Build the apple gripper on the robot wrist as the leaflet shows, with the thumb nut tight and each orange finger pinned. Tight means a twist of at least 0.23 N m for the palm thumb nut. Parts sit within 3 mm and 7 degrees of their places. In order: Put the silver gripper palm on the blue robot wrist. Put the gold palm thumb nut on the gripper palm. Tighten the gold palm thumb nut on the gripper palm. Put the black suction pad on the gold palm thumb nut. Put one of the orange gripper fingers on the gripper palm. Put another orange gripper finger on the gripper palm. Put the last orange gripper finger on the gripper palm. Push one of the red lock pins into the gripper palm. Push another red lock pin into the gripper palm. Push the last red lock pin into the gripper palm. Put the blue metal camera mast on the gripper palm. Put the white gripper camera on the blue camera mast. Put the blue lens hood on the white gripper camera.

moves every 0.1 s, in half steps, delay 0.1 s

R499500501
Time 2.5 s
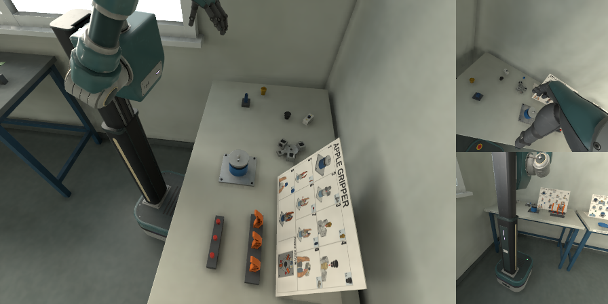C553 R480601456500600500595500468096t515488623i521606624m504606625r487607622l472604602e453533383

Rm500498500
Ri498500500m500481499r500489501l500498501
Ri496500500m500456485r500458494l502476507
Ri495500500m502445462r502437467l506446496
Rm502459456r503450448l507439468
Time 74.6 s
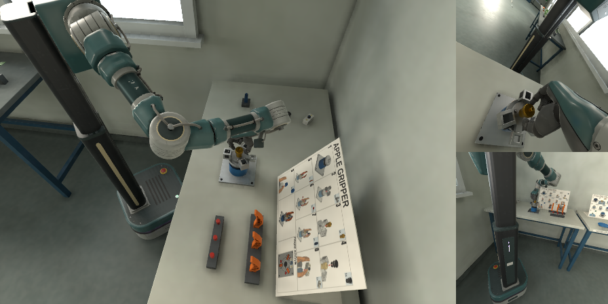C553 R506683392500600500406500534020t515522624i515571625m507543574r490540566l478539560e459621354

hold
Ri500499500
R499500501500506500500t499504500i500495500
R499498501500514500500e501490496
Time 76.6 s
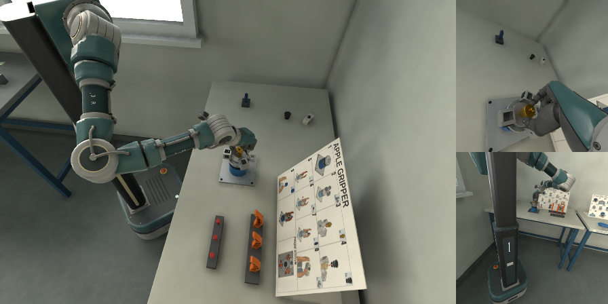C553 R507683391500600499579501562013t513527624i515565625m507544564r490541557l478541552e417625338

R492500506500606500500t507519495i503482494m500501499r500501499e464598567
R493500507500614500500i503481494r500501499
R495500509500618500500t506518495r500502499
R498500509499620501500t506516495i503481494
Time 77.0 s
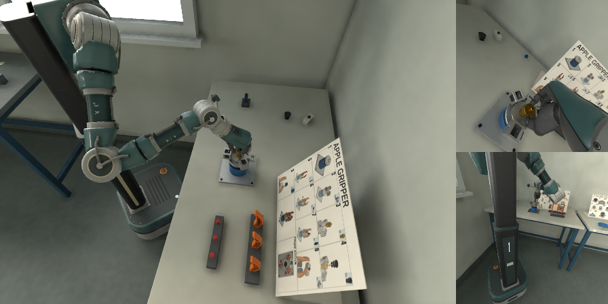C553 R506683390500600501597500475012t514528624i515566625m507545562r490543556l478541551e410651357

R499500507499620501500i503482495
R499500507497604500500t505515496i503483495
R500498508497560500500e541526556
Rt505515496
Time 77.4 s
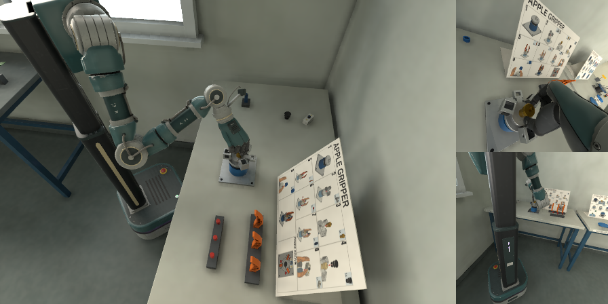C553 R506683391500600500558500419013t514528624i515566626m507545562r490543556l478542551e420663376

Rt506514496i503484495
Ri502484495
R500500503500500500500
hold
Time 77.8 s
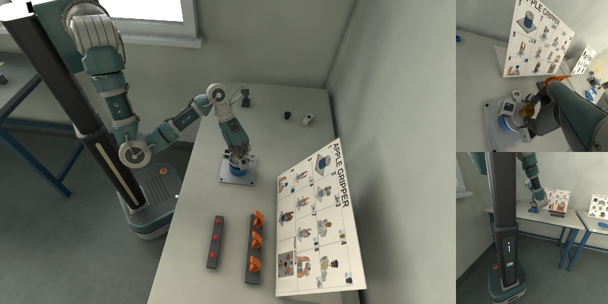C553 R506683391500600500557500418013t515528624i515566625m507545562r490543556l478542551e421663376

hold
hold
R502498507500496500500t503511497i501489497
R503498508500490500500t501504499i500496499
R503498508500482500500t500499500i500501500
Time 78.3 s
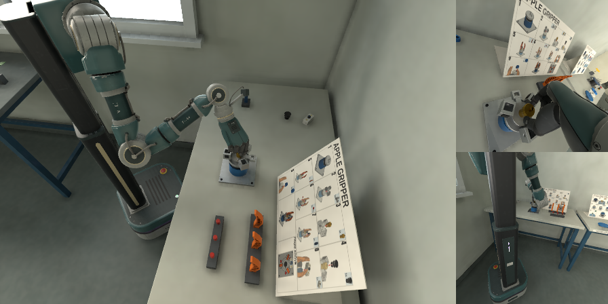C553 R506683391500600500558500419013t515528624i515566625m507545562r490543556l478542551e420663376

R502498507500470500500t500499500i500501500
R502500504501434501500t501498500i500501500
R499500501501400501500t501498500i500501500e449440401
R496498499500386500500t500497500i500502500
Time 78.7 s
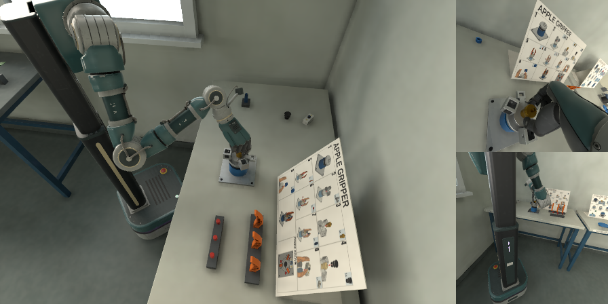C553 R507683392499600500578501438016t514526624i514569626m507545562r490543556l478542551e417660369

R496498502501382499500t500498500
R497498503501388499500m500499502r500499501l500499501
R499498501501394499500m500499506r500500503l501498503
R499498501503400500500r500499504l501498505
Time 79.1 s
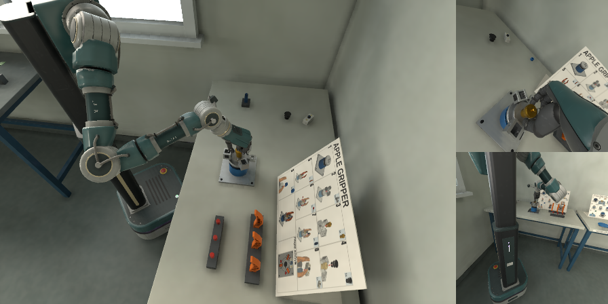C553 R506683391499600499596502527019t515523624i514571626m507545564r490543556l478541552e412634343

R501498501503406500500m499500506r500497505e547420459
R501498501501408499500m499500502r500498506
R499498501501406499500m500500502r500500503l500500502
R499498501503402500500m500500502r500501503
